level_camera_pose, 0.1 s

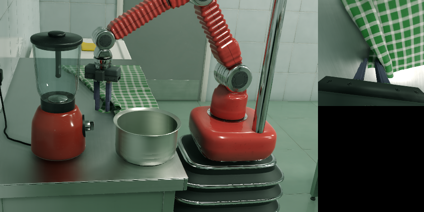R -172 679 1597, 2 100 -1, 98 -2 -21, 30. Camera 693, 3 38 92, 100 -7 0
R457670649502600499598498479030

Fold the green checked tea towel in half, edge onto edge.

R458670649502600499598498479023
